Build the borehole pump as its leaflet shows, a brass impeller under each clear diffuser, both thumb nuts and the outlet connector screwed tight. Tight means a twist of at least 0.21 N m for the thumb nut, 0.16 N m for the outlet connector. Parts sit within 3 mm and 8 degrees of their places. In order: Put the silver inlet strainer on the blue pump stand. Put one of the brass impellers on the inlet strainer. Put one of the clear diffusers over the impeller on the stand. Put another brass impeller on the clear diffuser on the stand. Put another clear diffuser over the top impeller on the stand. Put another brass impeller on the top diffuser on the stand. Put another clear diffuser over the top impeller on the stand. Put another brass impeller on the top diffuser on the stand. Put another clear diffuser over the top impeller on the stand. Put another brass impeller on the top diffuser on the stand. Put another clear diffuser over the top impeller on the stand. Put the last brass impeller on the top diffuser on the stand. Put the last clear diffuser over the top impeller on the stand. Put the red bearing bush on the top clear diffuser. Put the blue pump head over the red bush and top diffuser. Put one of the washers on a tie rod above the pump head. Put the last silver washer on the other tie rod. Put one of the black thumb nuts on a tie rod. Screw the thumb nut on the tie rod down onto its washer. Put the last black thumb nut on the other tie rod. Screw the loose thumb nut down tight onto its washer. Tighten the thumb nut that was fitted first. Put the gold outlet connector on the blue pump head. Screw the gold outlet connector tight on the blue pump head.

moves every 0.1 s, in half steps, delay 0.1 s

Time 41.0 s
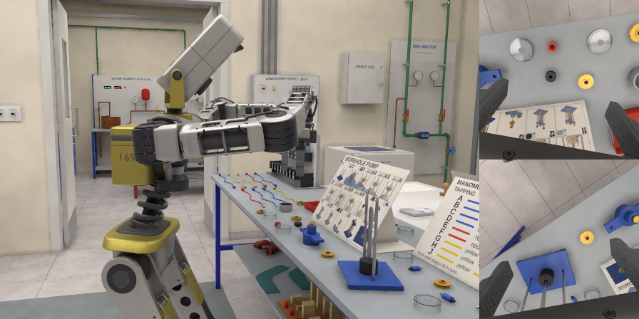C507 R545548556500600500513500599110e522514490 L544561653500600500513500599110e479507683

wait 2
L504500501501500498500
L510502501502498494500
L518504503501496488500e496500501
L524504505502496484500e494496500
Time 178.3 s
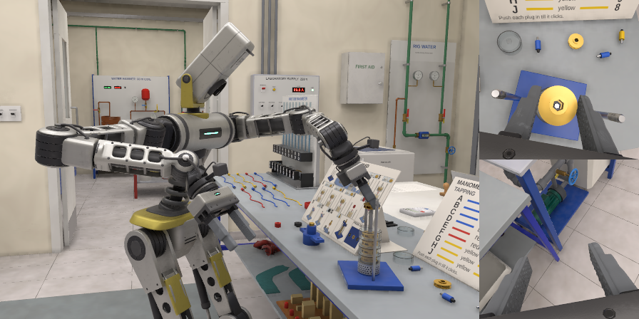C507 R503572467561569462447500415065e398523487 L591567528553585496493500400041e554513601

L500554500
L500552500
L500542500
L500528500
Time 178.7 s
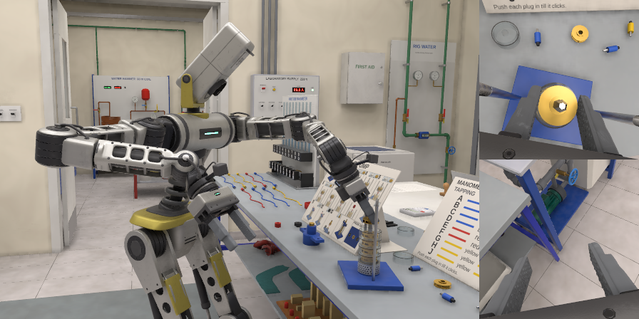C507 R503572467561569462447500415065e398523487 L591578528553585496493500400041e554519600

L500516500
L500506500
hold
hold
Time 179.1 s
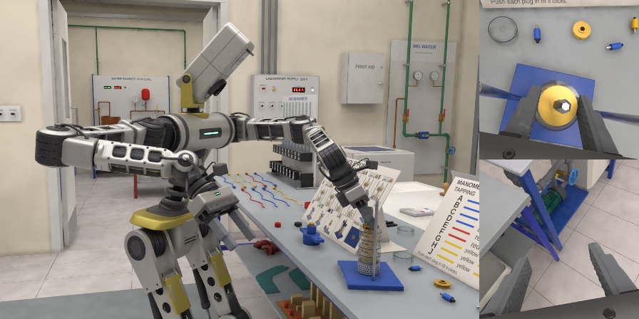C507 R503572467561569462447500415065e398523487 L591580528553585496493500400041e554520600

L500500500500500500514
L500500500500500500509
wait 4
L498500500
L490498502
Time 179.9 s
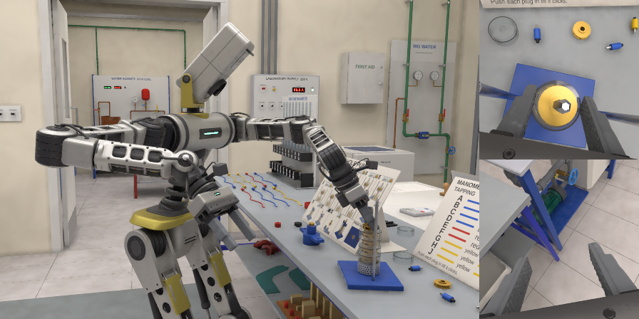C507 R503572467561569462447500415065e398523487 L591580528553585496493500400050e554520600

L478496502
L458492503
L444488505
L440482504
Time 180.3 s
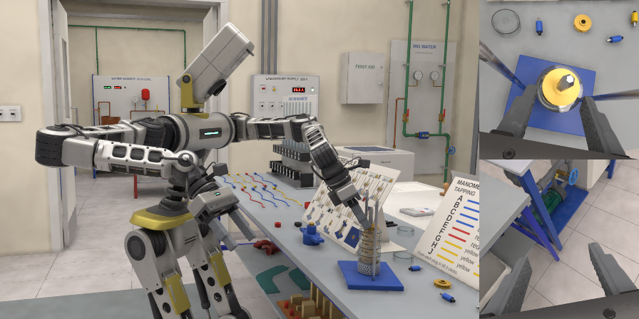C507 R503572467561569462447500415065e398523487 L583578528553585496493500400050e555518601

L444474503
L462454502
L482438503
L496430501
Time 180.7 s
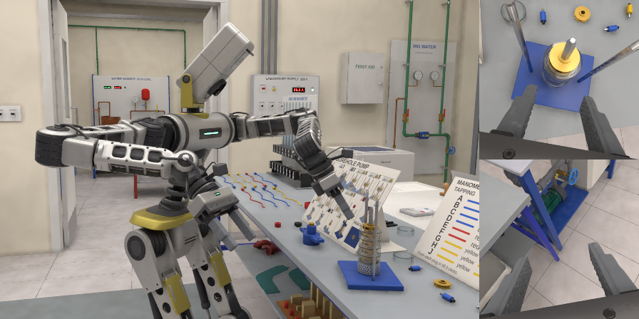C507 R503572467561569462447500415065e398523487 L574569529553585496493500400050e554512602

L500432500
L500448500
L500468500
hold
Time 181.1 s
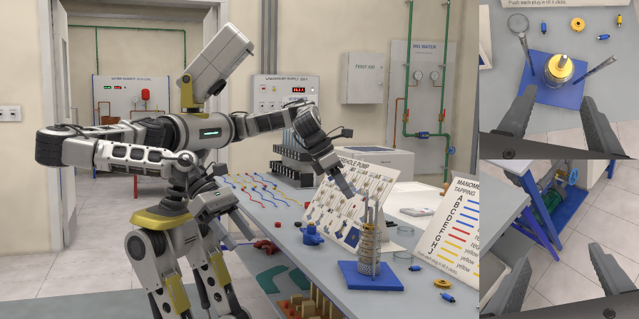C507 R503572467561569462447500415065e398523487 L574558529553585496493500400050e554507603

L500496500
hold
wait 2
R500490500e500490500 L500492500e500486500
R500474500e500474500 L500476500e500470500
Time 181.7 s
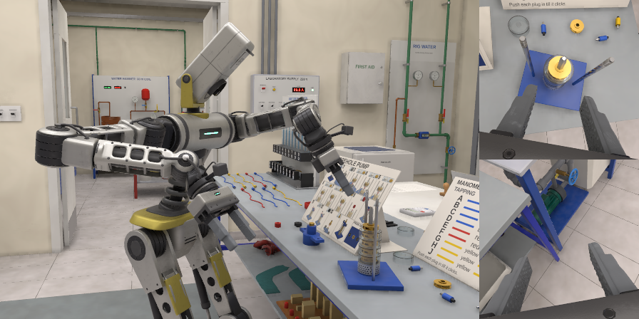C507 R503572467561570462447500415065e398522487 L574557529553585496493500400050e554505603

R500460500e500462500 L500458500e500458500
R500450500e498458500 L500450500e500454500
R500450500e498458500 L500448500e500454500
R500456500e500458500 L500454500e500458500
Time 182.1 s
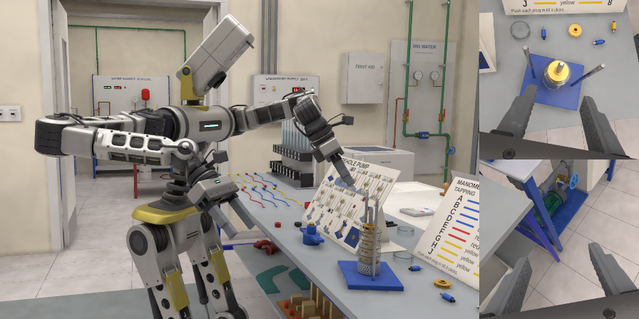C507 R503562467561569462447500415065e398513487 L574548529553585496493500400050e553496603

R500460500e500458500 L500460500e500460500
R500470500e502460500 L500470500e502464500
R500484500e502472500 L500484500e502476500
hold
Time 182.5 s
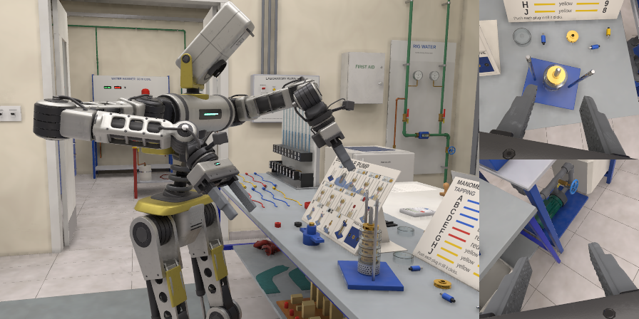C507 R503554467561569462447500415065e398505487 L574539529553585496493500400050e554488603

hold
hold
hold
L500500500
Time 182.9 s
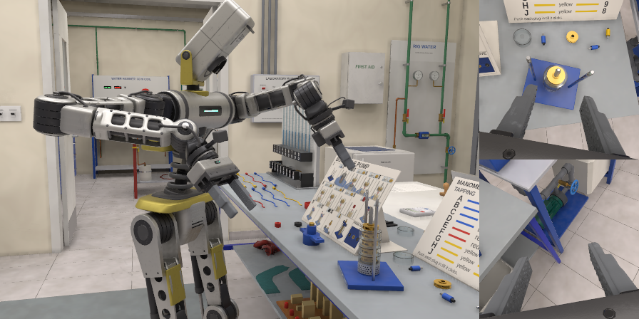C507 R503555467561569462447500415065e398505487 L574540529553585496493500400050e554488603

B505500493
B516500478
L501502496 B528499460
R501504496 B538498447
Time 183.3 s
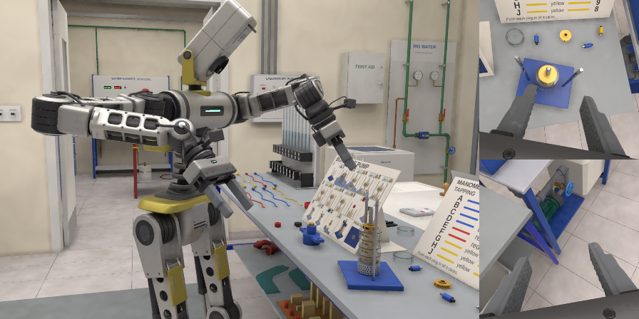C507 R499554461558569458441500419065e396505487 L574539518553585493487500401050e558488593

L499502496500502500500 B544497439
R498500499 B546497437
L499498498 B543498440
B536499449
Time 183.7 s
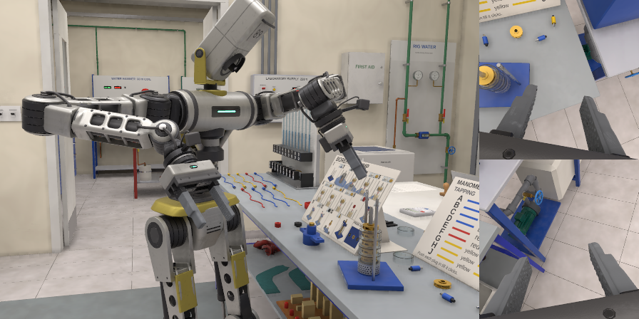C507 R487555443550570448427500431065e390505488 L571540485550585483468500405050e569488562

B526499463
R501498502 L500498504500500500500 B513499481
hold
R502498504
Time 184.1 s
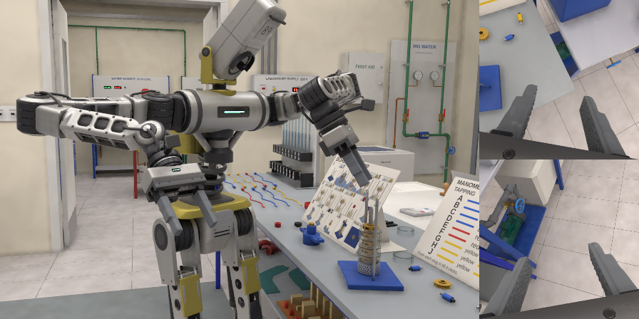C507 R481555437546570445423501437065e388505489 L568540473549585480461500408050e572488549

hold
hold
hold
L501500502
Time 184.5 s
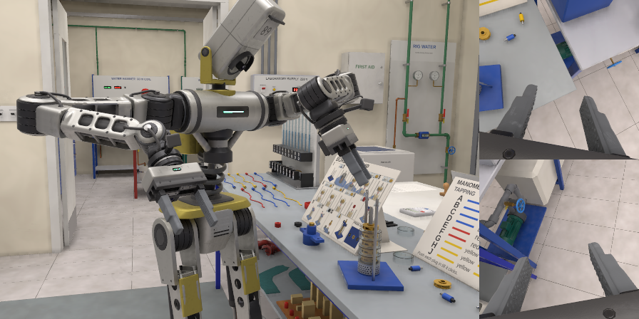C507 R481555437546569445423500436065e388505489 L568540473549585480461500408050e572488550

hold
hold
L501500502500500500532
L509502509500496500500
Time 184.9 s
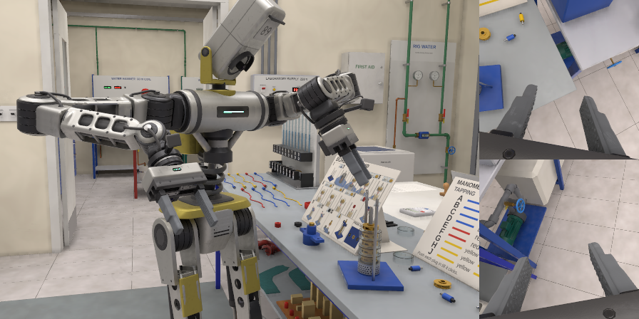C507 R481555437546569445423500436065e388505489 L568540474549585479461500408070e572488550

L523506517499490498500
L543512534499482498500
L561516552501474497500
L574518563500468496500
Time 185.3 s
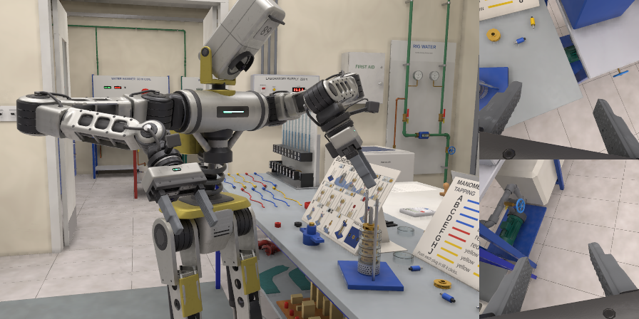C507 R481554437546569445423500436065e388505489 L577542481552584486473500404082e578489554

L577522566498466496500
L576528568499466498500
L574534567501464502500
L570542565500464504500
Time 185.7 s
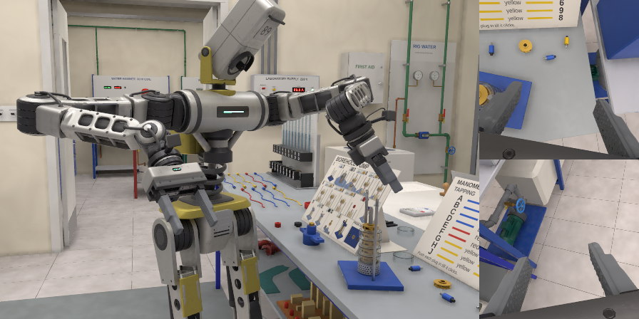C507 R481554437546569445423500436065e388505489 L594548496555583499499500400082e587491563

L565548563499466507500
L559552561500466509500
L556554559499466512500
L552560556498466513500
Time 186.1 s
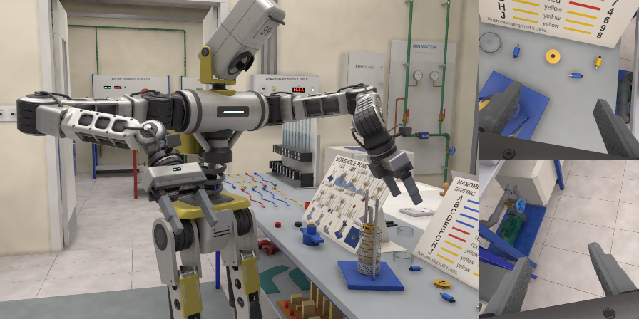C507 R481554437546569445423500436065e388505489 L607559509548587512525500403082e594498572

L548564556497466511500
L542566559496466509500
L540568563497466506500e518526538
L536572565499466503500
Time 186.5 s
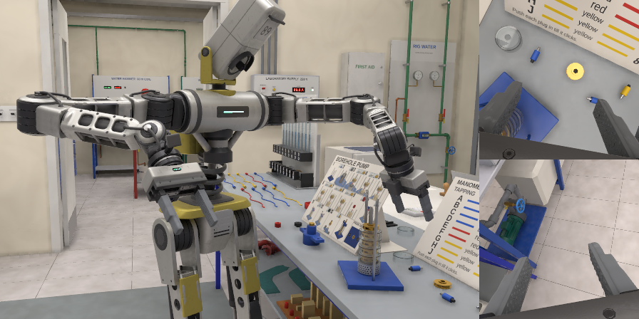C507 R481554437546569445423500436065e388505489 L617574522537590521549500413082e598505580

L530574566502464499500
L524576567503464496500
L520576568504466495500
L518574569504466495500
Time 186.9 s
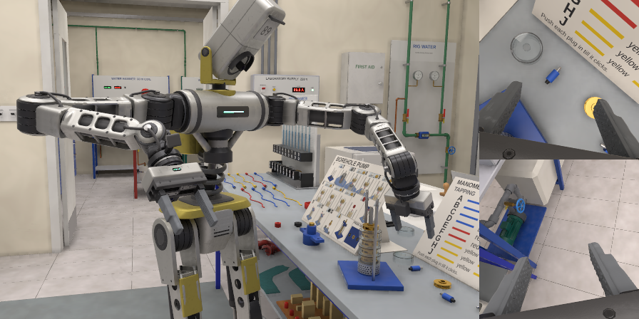C507 R481554437546569445423500436065e388505489 L623590537532589532571500429082e600513585

L514568570506466495500
L505556565508470494500
L496542556508474494500
L493526542506482495500
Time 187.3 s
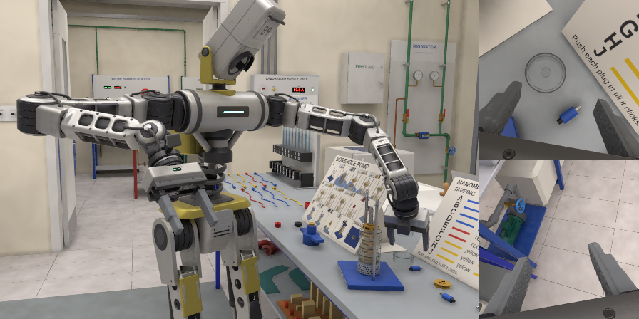C507 R481554437546569445423500436065e388505489 L624603551527586544585500448082e600519589

L494512528505490497500
L496504514
L499502503500498500500
hold
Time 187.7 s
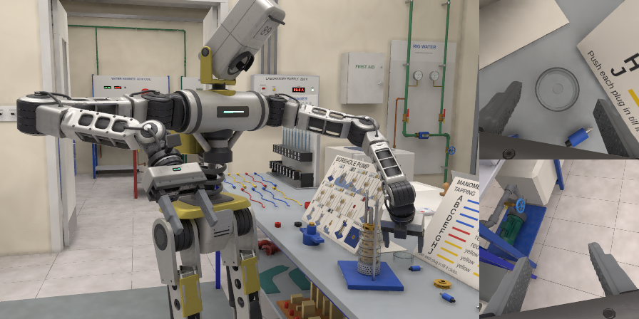C507 R481554437546569445423500436065e388505489 L623605555526585547588500452082e600520590

hold
L504504507
L508510516
L511522521
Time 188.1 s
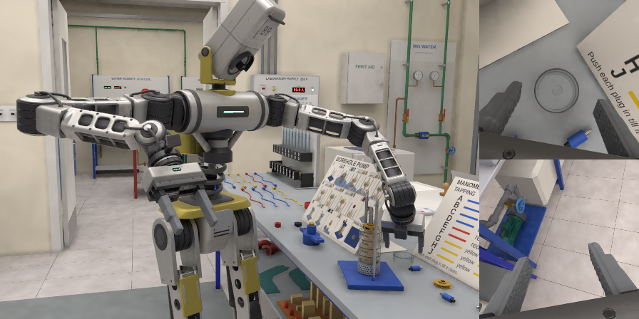C507 R481554437546569445423500436065e388505489 L624606556526585546588500452082e600521591

L510532519
L507534512
L503530505
L501522502
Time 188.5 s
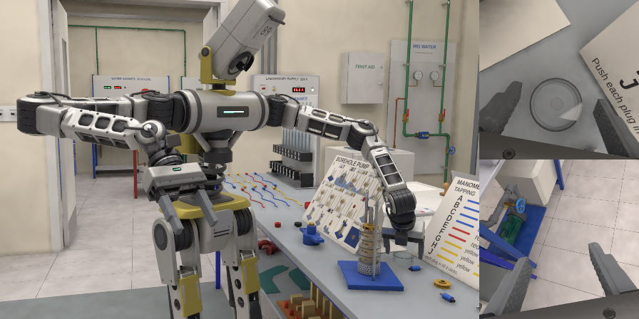C507 R481554437546569445423500436065e388505489 L626613559526585547588500452082e599524591

L500514500
hold
hold
L502498499500500500467
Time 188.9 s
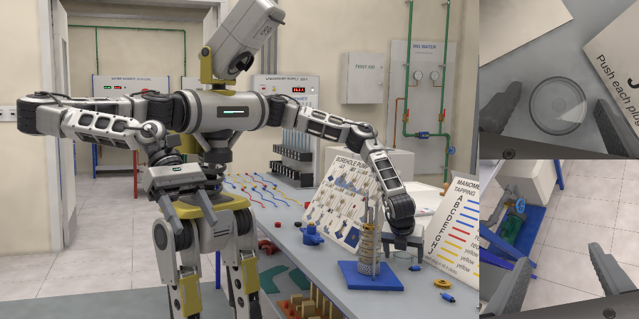C507 R481554437546569445423500436065e388505489 L626614559526585546588500452082e599525591

hold
L500500500
hold
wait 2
L500486500500500500490
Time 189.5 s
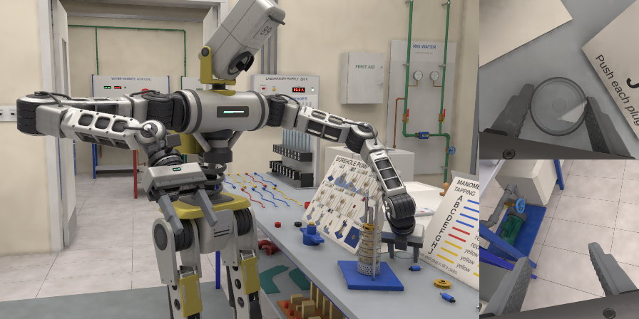C507 R481554437546569445423500436065e388505489 L626614559526585547588500452056e599525591

L500470500
L501448497500504500500
L501428497504510500500e514454513
L503410492505520497500
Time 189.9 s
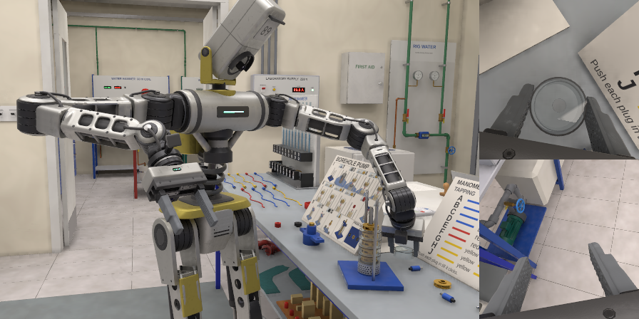C507 R482554437546569445423500436065e388505489 L626606559527585546587500450056e601519594

L502398487507528496500
L498392483509534495500
L490394476506536495500
L473406462503536496500
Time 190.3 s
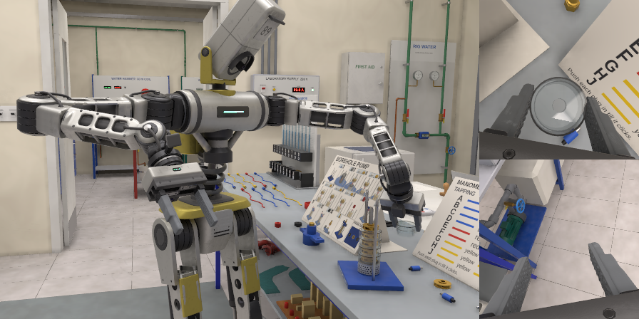C507 R482554437546569445423500436065e388505489 L625584556540581543573500432056e603507598

L461418451502534499500
L450426443501532502500
L442430438499532503500e491460466
L437434436499532503500
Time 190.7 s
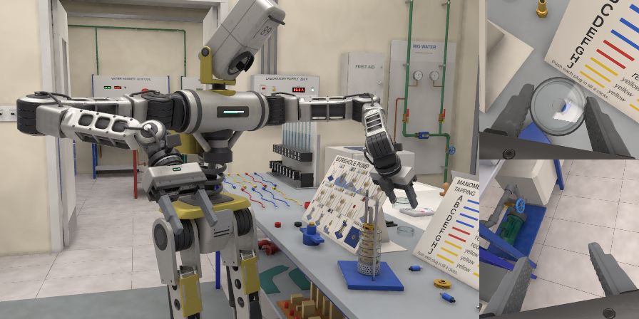C507 R481554437546569445423500437065e388505489 L616566545549581531553500415056e602498594

L433438438499532503500
L424452445499534503500
L413466451498534505500
L407486465499532507500
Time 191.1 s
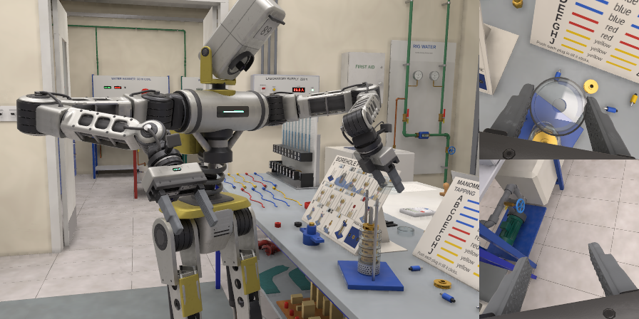C507 R481554437546569445423500437065e388505489 L600554532554582517530500405056e599493586

L412502478499530507500
L433508488498522505500
L458506493499512503500
L480504497
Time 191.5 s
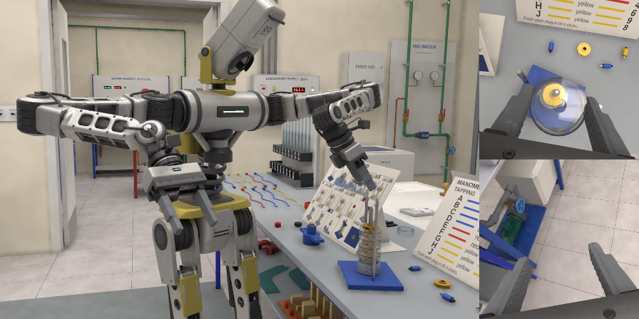C507 R481554437546569445423500436065e388505489 L584553527553585506511500401056e597493580

hold
hold
hold
L514504502e502492508
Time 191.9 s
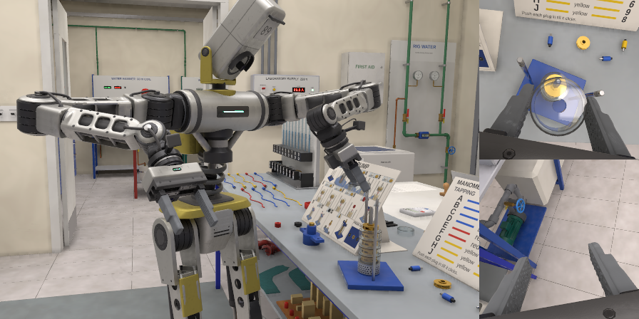C507 R482554437546569445423500436065e388505489 L582554527553585506510500401056e597493579

L529508503e508496519
L539514505
L541526505
L529548503
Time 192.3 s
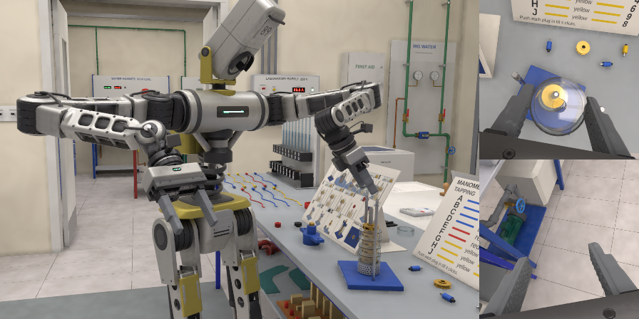C507 R481554437546569445423500436065e388505489 L590557528553585506511500401056e599494584

L512566501
L502562499
L500546500
L498536501
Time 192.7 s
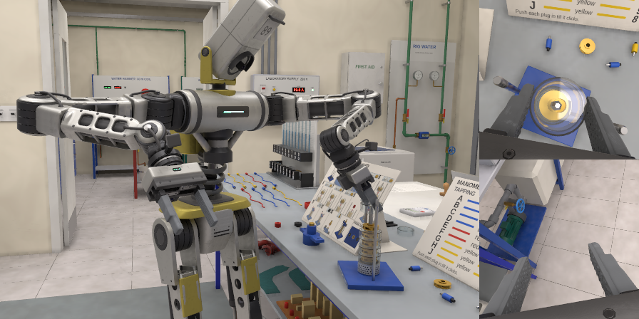C507 R481554437546569445423500436065e388505489 L591570528553585506511500401056e599501583

L498534501
L500538500
L500540500
L500532500
